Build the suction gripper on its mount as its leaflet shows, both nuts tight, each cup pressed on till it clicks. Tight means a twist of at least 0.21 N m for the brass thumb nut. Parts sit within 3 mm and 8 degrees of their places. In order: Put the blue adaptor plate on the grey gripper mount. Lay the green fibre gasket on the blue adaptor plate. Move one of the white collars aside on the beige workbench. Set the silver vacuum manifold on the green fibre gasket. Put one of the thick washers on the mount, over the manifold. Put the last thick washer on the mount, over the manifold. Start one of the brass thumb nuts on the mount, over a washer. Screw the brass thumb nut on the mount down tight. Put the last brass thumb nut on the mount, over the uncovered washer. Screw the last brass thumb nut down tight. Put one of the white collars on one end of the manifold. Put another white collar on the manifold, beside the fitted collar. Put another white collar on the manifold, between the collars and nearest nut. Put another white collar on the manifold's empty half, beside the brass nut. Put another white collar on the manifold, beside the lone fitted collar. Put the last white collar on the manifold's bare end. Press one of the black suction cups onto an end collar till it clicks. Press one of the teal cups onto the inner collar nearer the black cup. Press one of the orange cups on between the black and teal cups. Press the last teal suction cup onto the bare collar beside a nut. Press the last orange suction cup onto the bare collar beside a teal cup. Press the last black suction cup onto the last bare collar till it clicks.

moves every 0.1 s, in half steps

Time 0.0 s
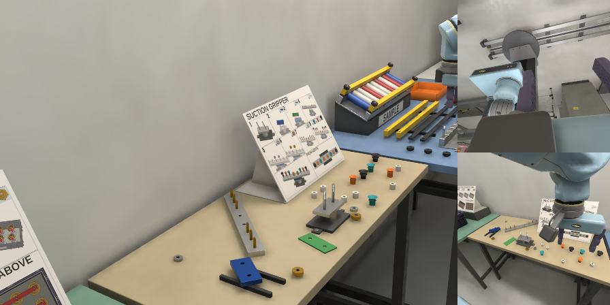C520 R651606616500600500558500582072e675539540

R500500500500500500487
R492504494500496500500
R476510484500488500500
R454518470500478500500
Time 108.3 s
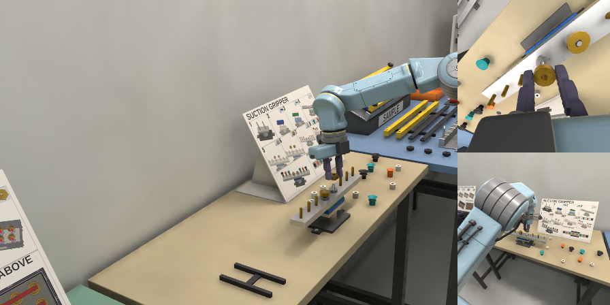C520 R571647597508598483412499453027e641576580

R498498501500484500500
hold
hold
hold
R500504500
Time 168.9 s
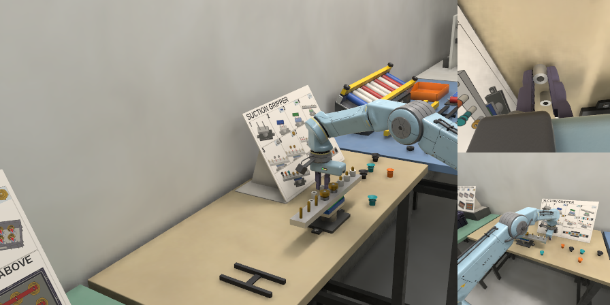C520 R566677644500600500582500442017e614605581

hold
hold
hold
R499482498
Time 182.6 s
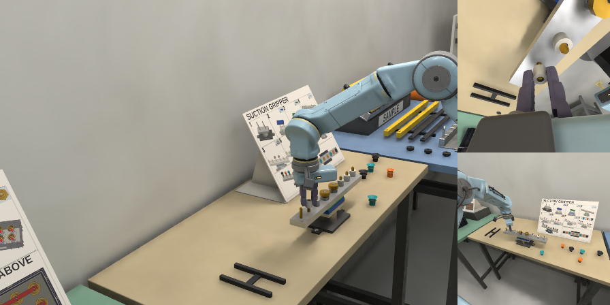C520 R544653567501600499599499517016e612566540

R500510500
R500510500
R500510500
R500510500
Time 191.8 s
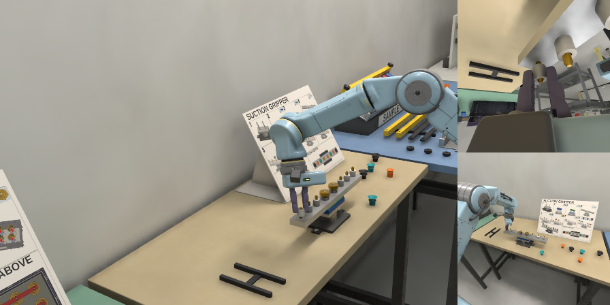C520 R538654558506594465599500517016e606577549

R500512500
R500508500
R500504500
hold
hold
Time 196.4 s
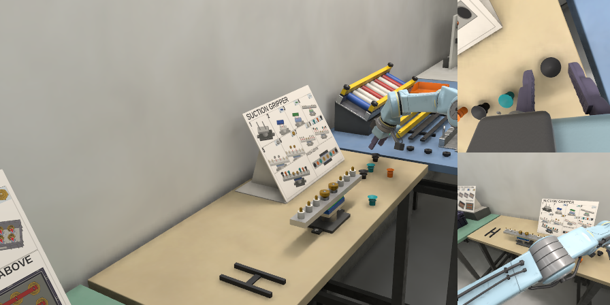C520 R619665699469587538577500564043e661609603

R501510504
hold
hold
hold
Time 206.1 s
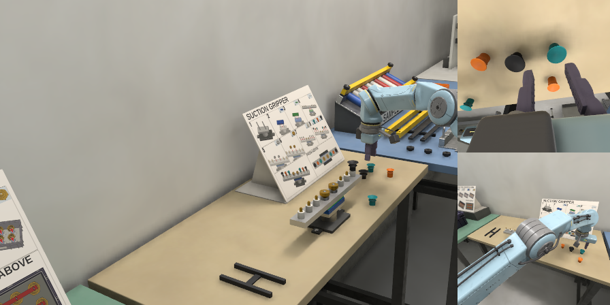C520 R610665672498600502559500581039e645601597

R516518531496496493500
R507510515
hold
R500498500
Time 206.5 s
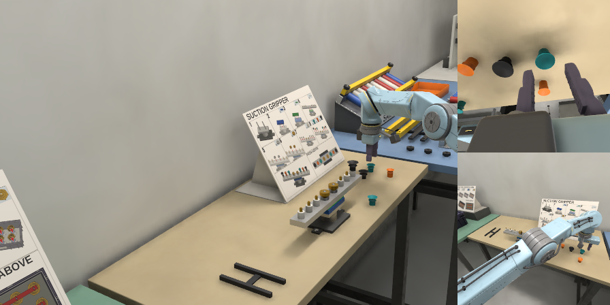C520 R612667675500600500558500582039e643612600

hold
R498504501
R498512501
R497522500
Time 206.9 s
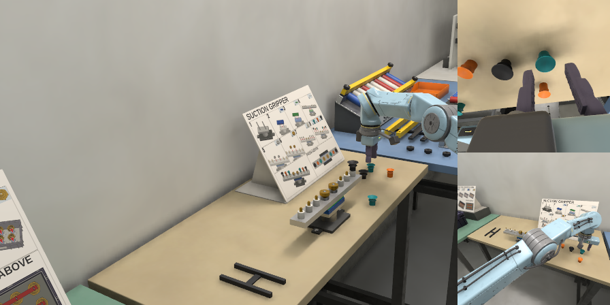C520 R611668675500600500558500582039e643613600

R499524498
R500524500
R500522500
R500518500500500500492
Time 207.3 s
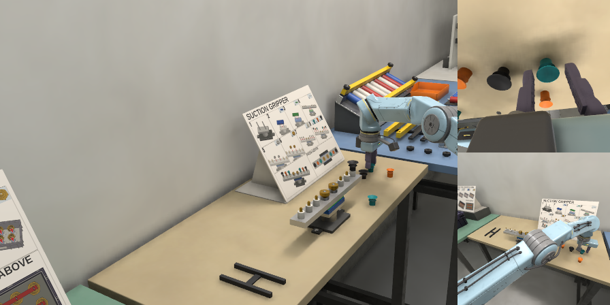C520 R611674675500600500558500582039e643614600

R503510503
R504506505
hold
hold
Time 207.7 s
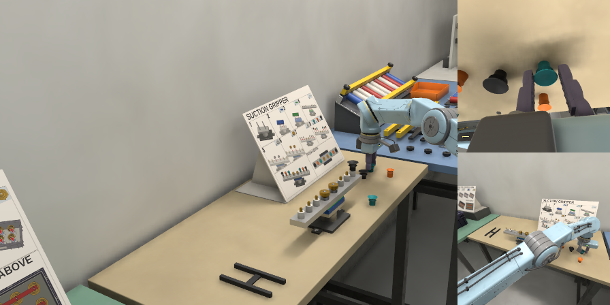C520 R612675676500600500558500582031e643615601

R500498500500500500469
hold
hold
hold
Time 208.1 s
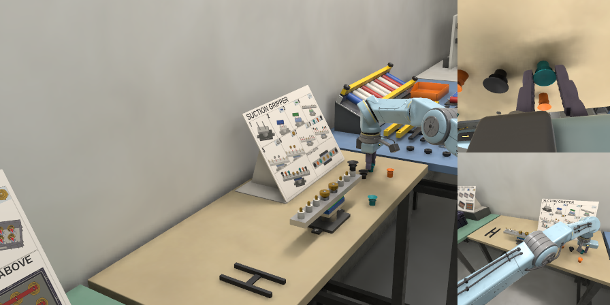C520 R612674676500600500558500582026e643615601

hold
hold
R500484500
R500462500
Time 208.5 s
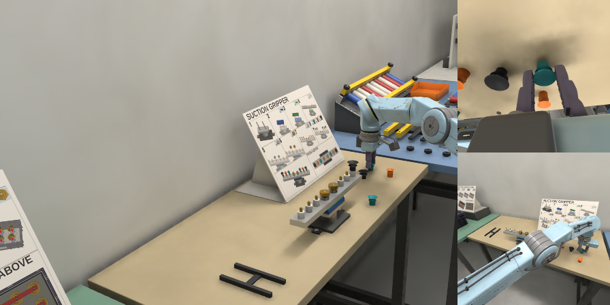C520 R612673676500600500558500582026e643615601

R496440493
R490430485
R480436467
R470452449
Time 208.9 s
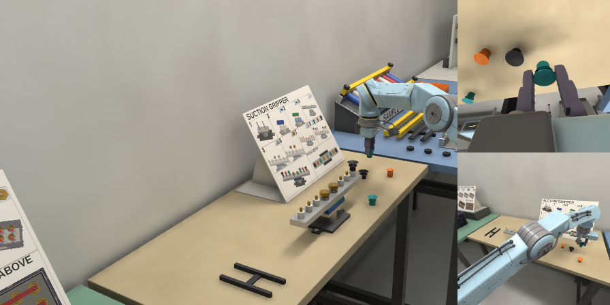C520 R610660672500600501558500582026e642605597

R463458434
R460460424
R456464417e500418450
R456466414
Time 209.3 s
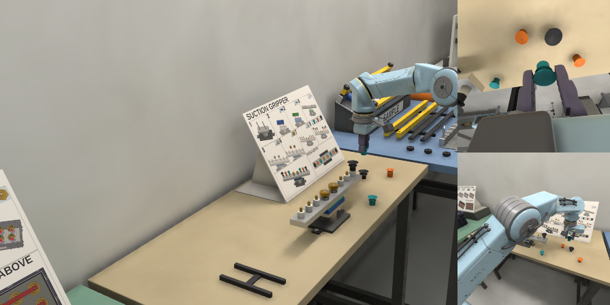C520 R600650654500600501558499582026e642585587

R458468415
R454468411
R455468412
R452466415
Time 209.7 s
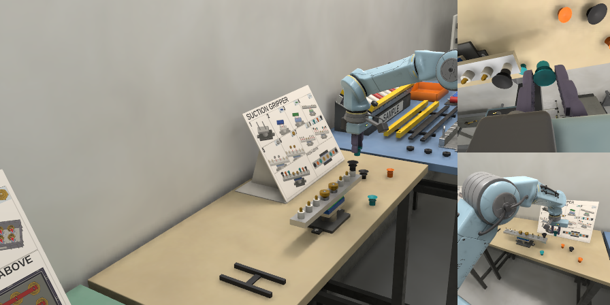C520 R591644637500600501558500582026e640571575

R452466421
R452466418
R454470414
R454476414
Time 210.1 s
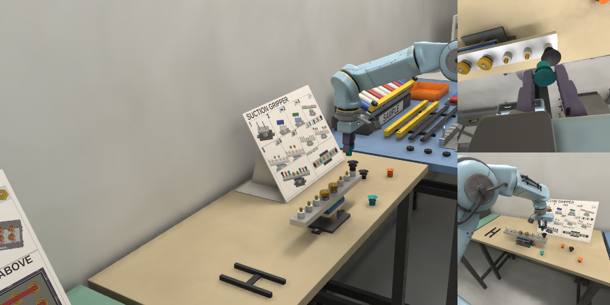C520 R581637618500600501558499582026e637563564

R454494421
R463520434
R475538458
R488540479
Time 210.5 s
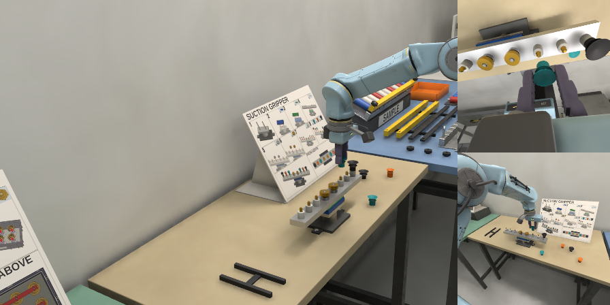C520 R572641604500600501558499582026e634561558

R496528495
R500512500
hold
hold
hold
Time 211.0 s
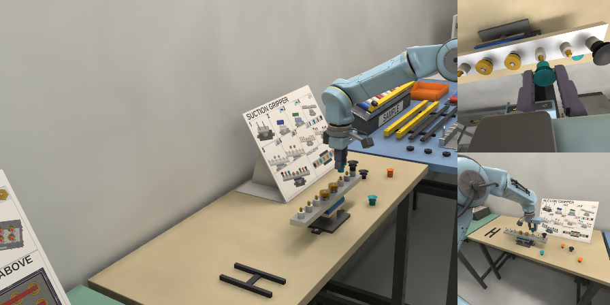C520 R572643604500600500558500582026e633562558

R500502500
R500506500
R499510498
R499510498
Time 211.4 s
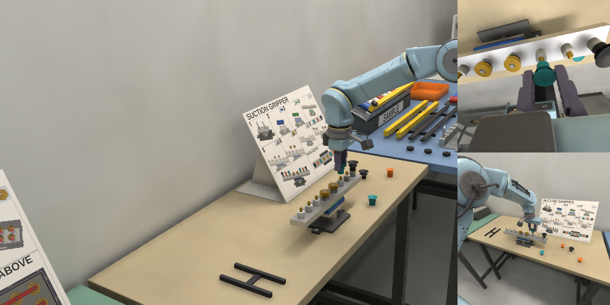C520 R572645604500600500558500582026e632562559

R500510500
R500512500
R499512498
R499510498
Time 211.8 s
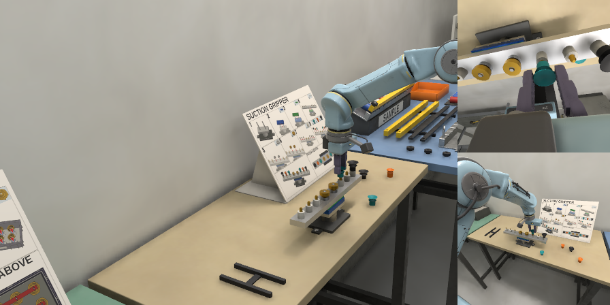C520 R572647603500600500558500582026e632563559

R500510500
R500510500
R498512501
R498510501
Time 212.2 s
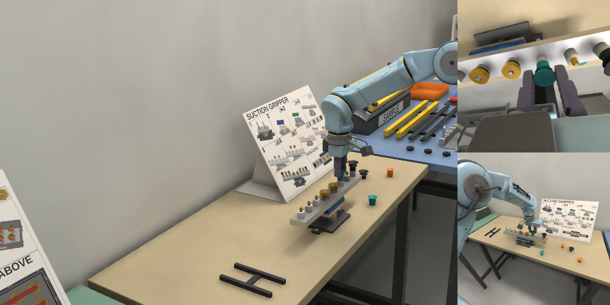C520 R572649603500600500558500582026e631563560

R499510498
R499512498
R499516498500500500500
R498500501
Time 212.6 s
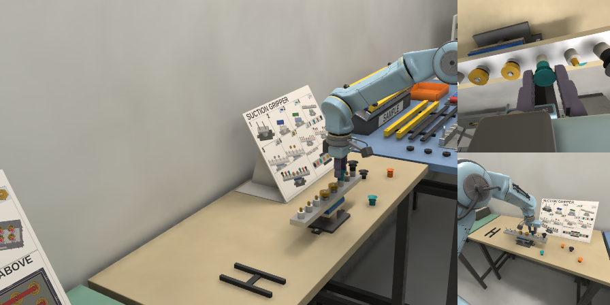C520 R572650603500600501558499582026e631563559

R500500500
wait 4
R499500498
hold
R499502498
hold
hold
R499502498500500500515
R499502498500500500510
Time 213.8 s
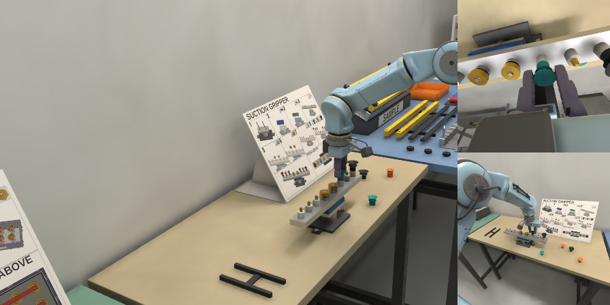C520 R572650603500600501558499582026e631563559

hold
hold
R500500500
R497500497
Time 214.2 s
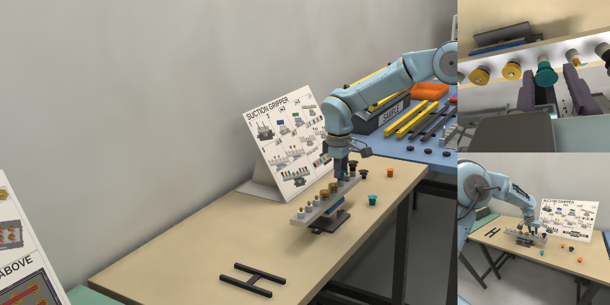C520 R572650603500600501558499582036e631563559

R499490496
R500472497
R503450503500502500500
R506434510500504500500
